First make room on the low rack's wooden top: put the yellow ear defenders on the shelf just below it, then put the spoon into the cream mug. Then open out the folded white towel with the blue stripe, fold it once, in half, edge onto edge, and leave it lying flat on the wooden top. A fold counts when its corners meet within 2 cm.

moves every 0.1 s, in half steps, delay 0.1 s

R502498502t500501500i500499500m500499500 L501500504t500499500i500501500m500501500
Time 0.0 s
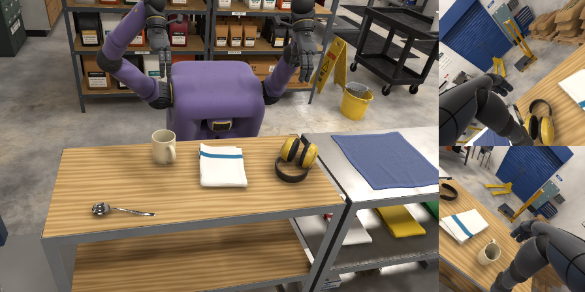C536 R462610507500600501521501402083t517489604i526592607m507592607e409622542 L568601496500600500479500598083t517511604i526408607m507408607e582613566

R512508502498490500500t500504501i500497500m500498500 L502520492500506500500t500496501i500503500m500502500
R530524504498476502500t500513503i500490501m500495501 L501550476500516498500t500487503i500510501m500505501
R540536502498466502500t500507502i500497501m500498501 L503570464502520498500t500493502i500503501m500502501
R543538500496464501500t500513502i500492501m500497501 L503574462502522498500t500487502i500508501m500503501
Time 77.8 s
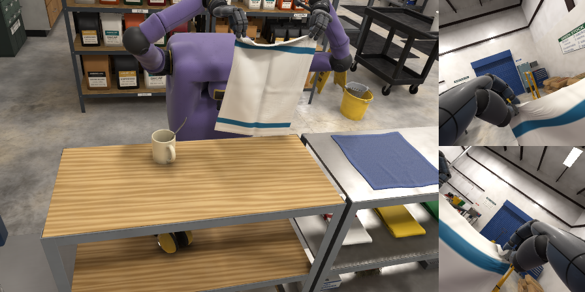C536 R521583517533576444533435431000t517538603i526547606m507547606e437599530 L584584532470576443478553582000t517463603i526453605m507453605e637623586

hold
hold
hold
hold
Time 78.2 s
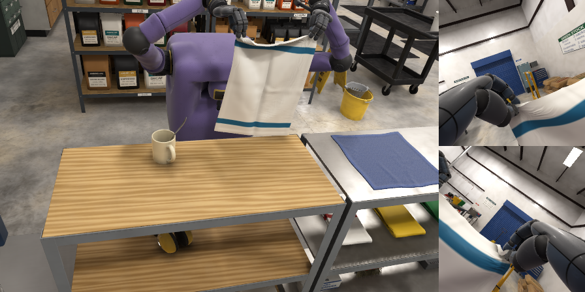C536 R521583517533576444533435431000t517538603i526547606m507547606e437599530 L584584532470576443478553582000t517463603i526453605m507453605e637623586

hold
hold
hold
hold
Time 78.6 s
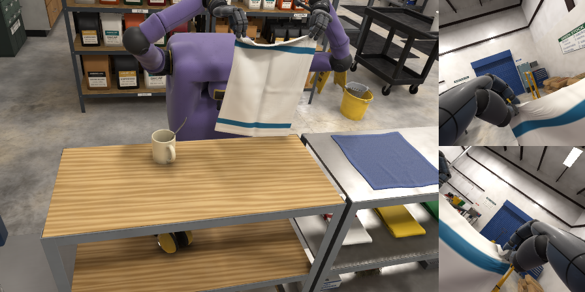C536 R521583517533576444533435431000t517538603i526547606m507547606e437599530 L584584532470576443478553582000t517463603i526453605m507453605e637623586

hold
hold
hold
R499506494500502500500 L505494497500498500500
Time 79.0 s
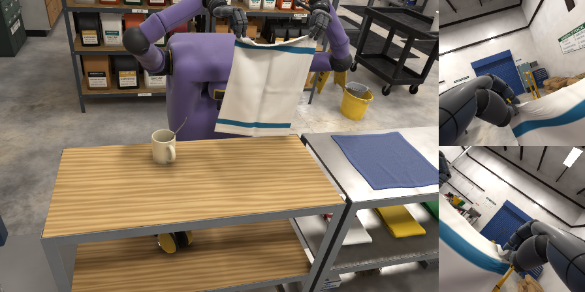C536 R521583517533576444533435431000t517538603i526547606m507547606e437599530 L584584532470576443478553582000t517463603i526453605m507453605e637623586

R501514486500504502500 L510492490
R504518480500506502500 L511496484502498500500
R504520478500508502500 L509500484502496498500
R505522476497508504500 L507506483502496498500
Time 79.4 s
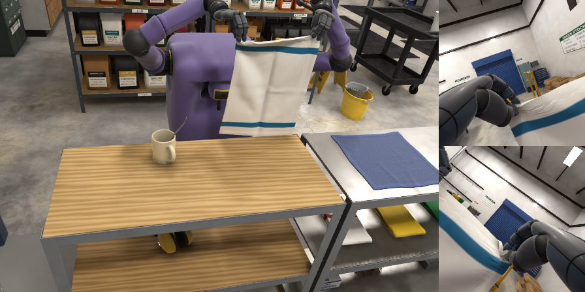C536 R522587514530576443531436430000t517538603i526547606m507547606e438601529 L587583529471577443477552582000t517463603i526453605m507453605e636623586

R505522474497508504500 L506514479502496500500
R506526471497510504500 L506522471504494499500e502510498
R507530465499514506500 L507526465504494499500
R508534461499516506500 L507530456504494499500
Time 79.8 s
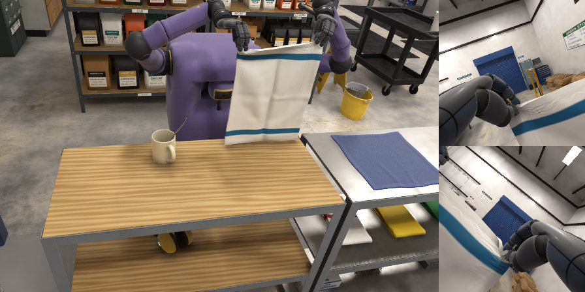C536 R524593507523576440528435429000t517538603i526547606m507547606e440603527 L589588522474579444474550583000t517463603i526453605m507453605e637625585

R510538459496514507500 L510538451504492499500
R509544455496516507500 L509544445504492499500
R510550451496518507500e520518490 L509548443504492499500
R512554447496518507500e524518491 L511552443506490499500
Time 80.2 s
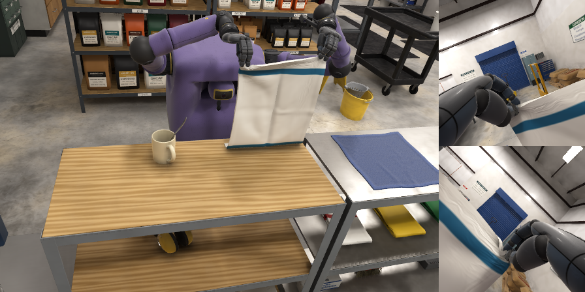C536 R526602496511576436522436427000t517538603i526547606m507547606e445607525 L591597510477581446470547583000t517463603i526453605m507453605e636630582

R513560445497516505500e527526487 L511556443506492499500
R513564443495514505500e524534484 L510562441504494499500
R511568443493512505500e524538484 L510566439504498499500
R511570443493512505500e525536487 L512568441504500499500
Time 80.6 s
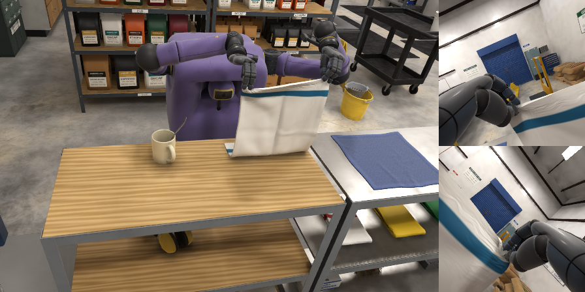C536 R529617483500574433517434427000t517538603i526547606m507547606e450613522 L594611497481583448466544583000t517463603i526453605m507453605e635637578

R511570443493512505500 L512570441504500499500
R513572443491510504500 L512570441504500499500
R511574443491510504500 L512572441504502499500
R511572443493510503500 L512572441504502501500
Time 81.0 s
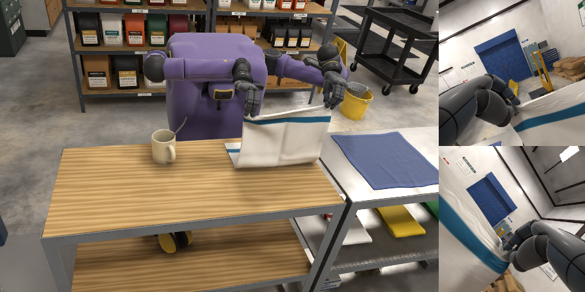C536 R532633470491570429513430429000t517538603i526547606m507547606e457623520 L597627483481585452467541585000t517463603i526453605m507453605e633645575

R511568445494506501500e534542494 L512570441504500501500
R509566445495502493500e520542494 L512570441500498498500e482526480
R507564446499496485500 L512570441
R507562446502494482500 L512570441496498497500
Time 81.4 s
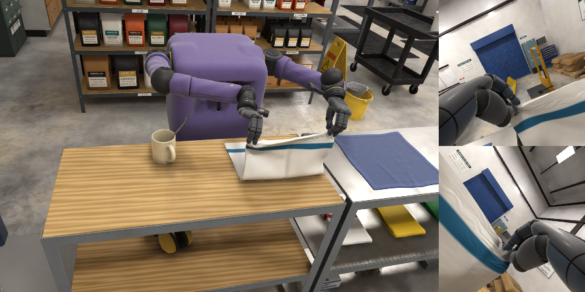C536 R535649457490568427509427432000t517538603i526547606m507547606e461632518 L600644469481586453467539586000t517463603i526453605m507453605e629651571

R507562446502494482500 L509570443496496497500
R508560449500494482500 L511568443
R507556453500492482500e516542501 L511564445496498499500
R507548456501494484500 L508558451496498497500
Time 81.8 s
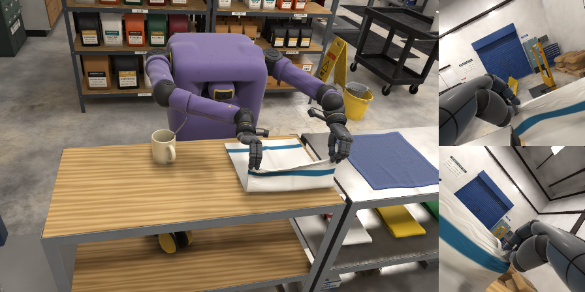C536 R537663444503568427502427432000t517538603i526547606m507547606e464643518 L603660455483586452466541585000t517463603i526453605m507453605e623657565

R506540460501496486500 L507548454
R505532466500496488500 L508540461498498500500
R502526470500496490500 L507536465498496500500
R503524474500496490500 L505532464
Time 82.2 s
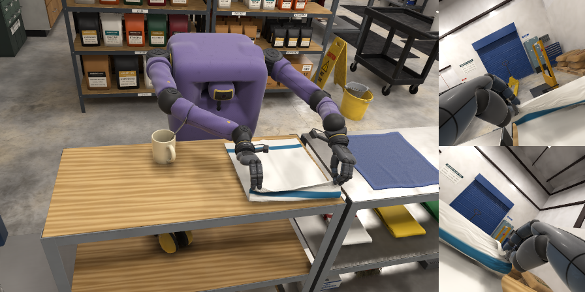C536 R539672436511568428498427431000t517538603i526547606m507547606e467648519 L605670446484585450465542584000t517462603i526453605m507453605e617659561

R503524476500498492500 L504528468498498498500
R501512486501498494500 L502516482
R498502498
hold
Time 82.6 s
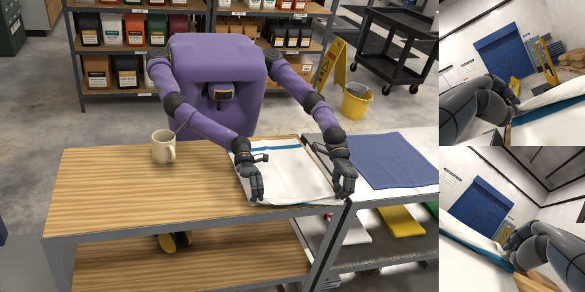C536 R540677430517568428495428431000t517538603i526547606m507547606e471653521 L607677439485585450464543583000t517462603i526453605m507453605e609659556

hold
hold
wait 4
R492472521505504507500 L493470525504502503500
R488448538510506512500 L489444545507504504500e538480522
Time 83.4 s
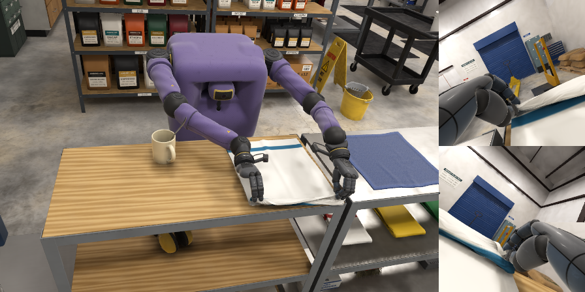C536 R540677431516568429495428430000t517538603i526547606m507547606e470651520 L607677440485585450464543583000t517462603i526453605m507453605e612659557

R489438547511506514500 L489434555510504502500
R489444547511506514500 L487438555510506502500
R487448546511506514500 L485440554509506504500
R486450548513508515500 L485440556511504504500
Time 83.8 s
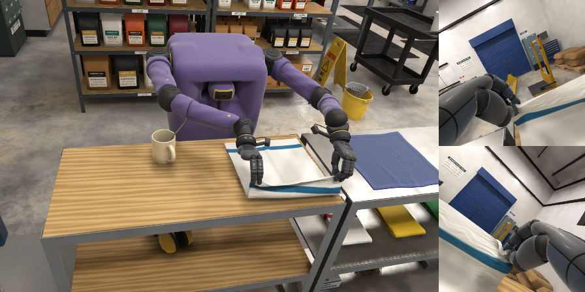C536 R538664441505575435499434424000t517538603i526547606m507547606e465642518 L604663451481588456467536587000t517462603i526453605m507453605e621654563

R488450553513508517500 L484444562511506504500
R487454557515508517500 L485446566511506504500
R486460560515508517500 L484452570511506504500
R484464562515508515500e505464505 L481458574512506502500
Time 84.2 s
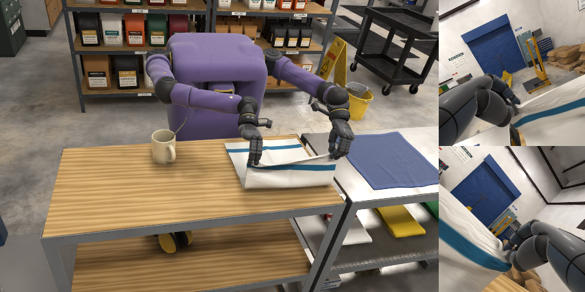C536 R535655453492582443503443418000t517538603i526547606m507547606e464634519 L601652465477591465469528591000t517462603i526453605m507453605e627650568

R484474562516504509500e493470503 L481468576510504502500e527484530
R481484564518498504500 L481480576510504502500
R477494567520494492500 L481494578510504502500
R477502567524490482500 L480506580510504502500
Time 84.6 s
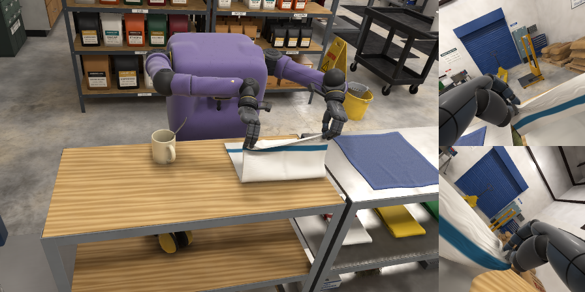C536 R532650467488588454505454411000t517538603i526547606m507547606e459630518 L597646482475593472472521594000t517462603i526453605m507453605e634648576

R477512563524486480500 L479516577508502502500
R478520561524486480500e447522491 L481524574508502502500
R479526557522488482500 L483534566508502502500
R481532553520490483500 L486538558506502501500
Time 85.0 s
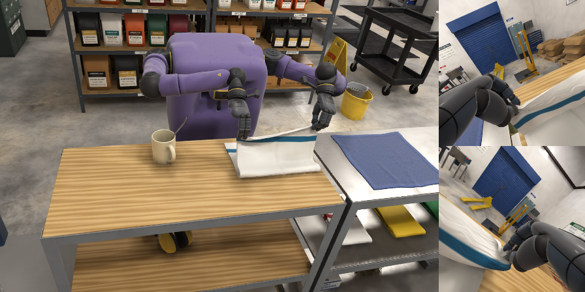C536 R528654481505595470508470405000t517538603i526547606m507547606e447635516 L594651498473594478474515595000t517462603i526453605m507453605e639651586

R484538548517490485500 L487542555506502499500
R485540544517490485500 L486544550506502499500
R484540542517490485500 L487544544506502501500
R484536538517490487500 L490542541506502501500e513504535
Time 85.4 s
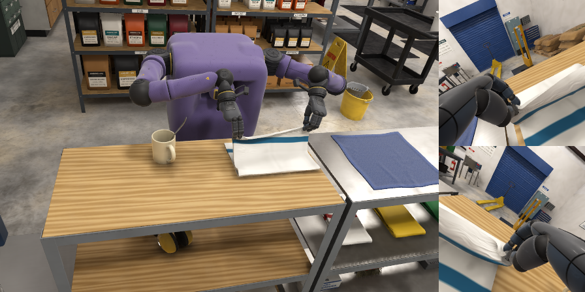C536 R526663492518597484513481403000t517538603i526547606m507547606e439644516 L591662510473595482475511596000t517462603i526453605m507453605e643654595

R489534533514492491500 L491540537504502501500
R493532527510494492500e477524504 L492536531502502500500
R492528521507496493500 L495534524502502500500
R492526519507496493500 L494530519
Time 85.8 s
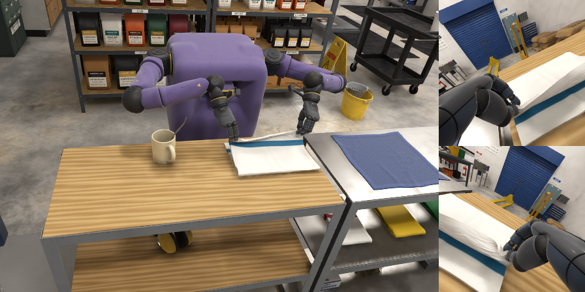C536 R524671499526596494517489402000t517538603i526547606m507547606e434649517 L589671517472595485476508597000t517462603i526453605m507453605e645654602

R493524517507496495500 L495530517504500501500
R495520515505496495500 L495526515
R496512509 L496514509
L497502505
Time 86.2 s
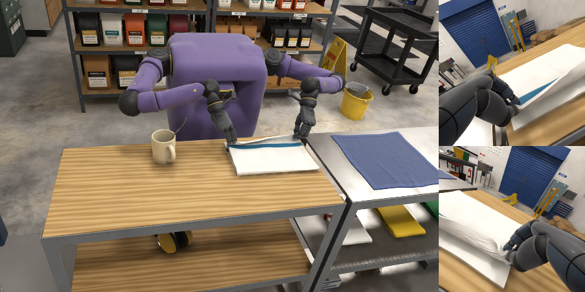C536 R523676502530595499520492402000t517538603i526547606m507547606e431653518 L589677520471595487476506597000t517462603i526453605m507453605e645656604

hold
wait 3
L500496500
hold
hold
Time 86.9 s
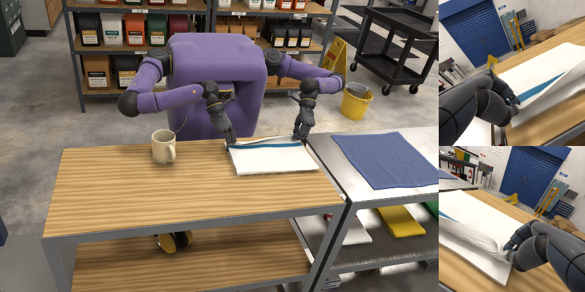C536 R523677502530595499520493402000t517538603i526547606m507547606e431653518 L589677520471595487476506597000t517462603i526453605m507453605e645656604

L498498502
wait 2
Rt504525485i500480487m500489494 Lt504475485i500519488m500510495
Rt502509495i500493495m500499498 Lt502491496i500507496m500500499
Rt500488502i500509500m500510501 Lt500511502i500491500m500489501
Rt500480503i500514501m500511501 Lt500519503i500486501m500486501
Rt500478503i500515501m500514501 Lt500522503i500486501m500486501
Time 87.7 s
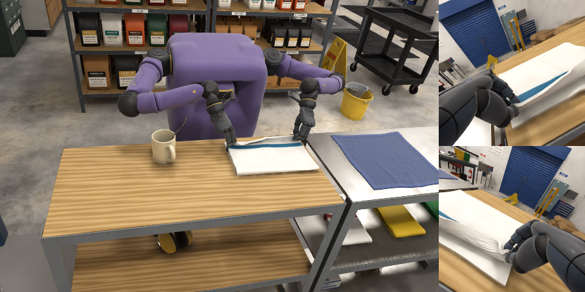C536 R523677502530595499520493402009t517530605i526555606m507555606e431653518 L589678520471595487476506597010t517470605i526444606m507444606e645656604

Rt500487501i500508500m500508500 L498496502t499513501i500493500m500493500
Rt500496500i500503500m500503500 Lt500504500i500498500m500498500
hold
Lt500499500
hold
R496494507 L497492505
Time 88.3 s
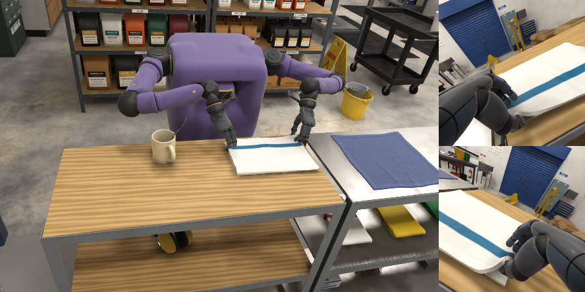C536 R523677502530595499520493402029t517518606i526562607m507562607e431653518 L589677520471595487476506597028t517482606i526438606m507438606e645656604

R495484515 L495484515
R494474521 L494474521
R495466524 L493466523
R494452519 L494452519
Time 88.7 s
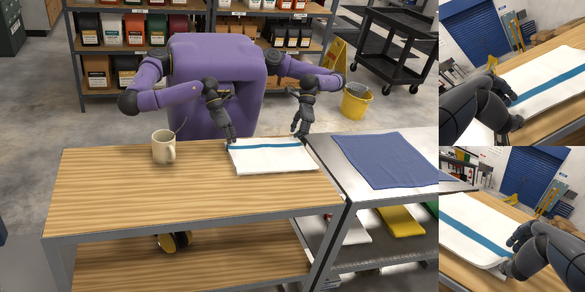C536 R522672505530595499520493402029t517518606i526562607m507562607e431651518 L588673524471595487476507597028t517482606i526438606m507438606e646654605

R495434513e505458497 L497434514
R495422505 L499422506
R495416497 L502416498
R494416491 L507414493
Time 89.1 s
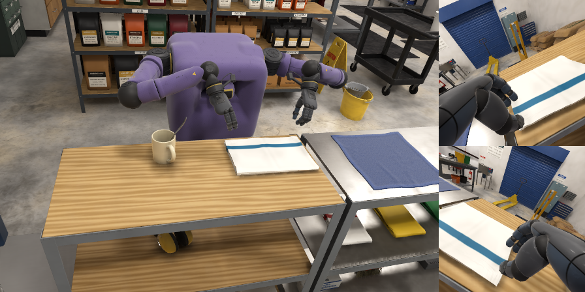C536 R521656507530595499520493402029t517518606i526562607m507562607e432641517 L588657525472595487476506597028t517482606i526438606m507438606e645649601

R493416484 L510414490
R491416482 L513414486
R488416477 L515416485
R489436482 L513436488
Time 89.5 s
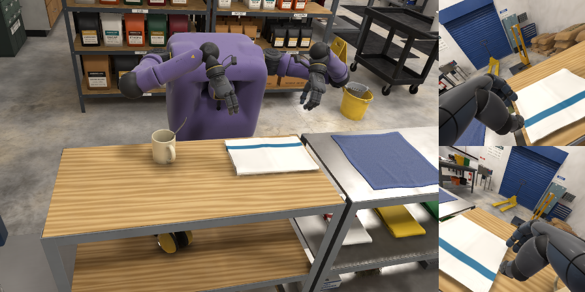C536 R520640503530595499520493402029t517518606i526562607m507562607e434634517 L591641522471595487476506597028t517482606i526438606m507438606e644645595

R493470493 L505470495
R498492502
hold
hold
hold
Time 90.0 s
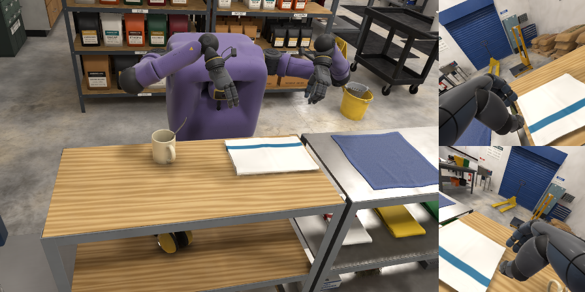C536 R519634501530595499520493402029t517518606i526562607m507562607e434630518 L592635521471595487476506597028t517482606i526438606m507438606e642642592

hold
R500500500
hold
hold
hold
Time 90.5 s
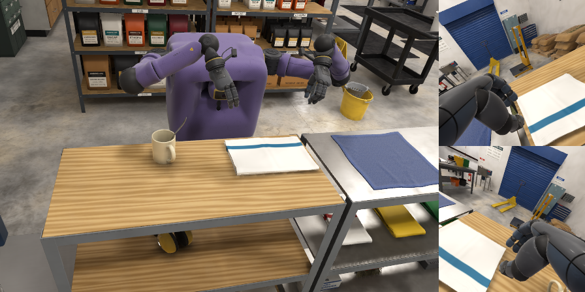C536 R520635501530595499520493402029t517518606i526562607m507562607e434630518 L592635521471595487476506597028t517482606i526438606m507438606e642642592

hold
hold
hold
hold
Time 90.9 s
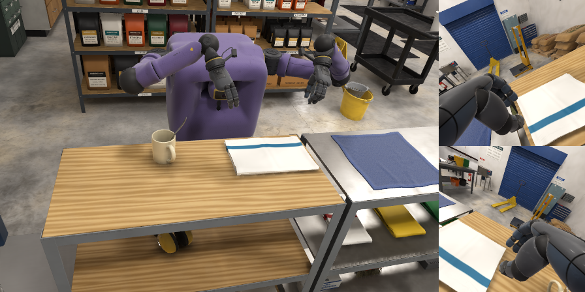C536 R520635501530595499520493402029t517518606i526562607m507562607e434630518 L592635521471595487476506597028t517482606i526438606m507438606e642642592

hold
hold
hold
hold
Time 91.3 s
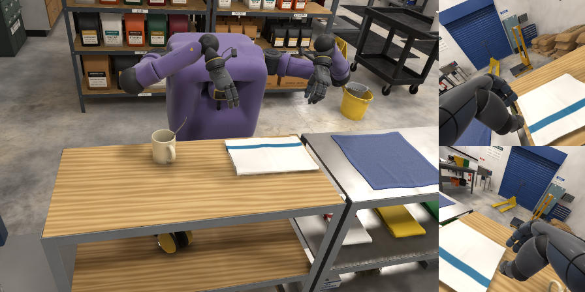C536 R520635501530595499520493402029t517518606i526562607m507562607e434630518 L592635521471595487476506597028t517482606i526438606m507438606e642642592

done
